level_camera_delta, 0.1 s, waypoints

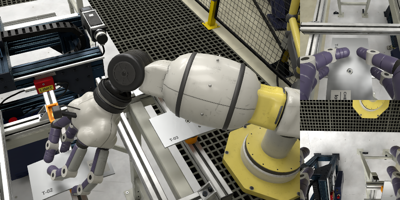R 223 547 1196, 0 100 0, 43 0 -90, 202, tips 29 -117 235, 29 116 235, -29 116 235, -29 -116 235. L -228 702 432, -56 79 -25, -40 0 92, 15, tips 29 28 230, 29 -13 227, -29 -69 234, -29 68 234. Camera 783, 1 72 69, 100 -1 0

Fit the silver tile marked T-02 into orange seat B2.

R500500499t500500500i500500500m500500500r500500500 L501495500500500500498t500499500i500502499m500529497r500470497
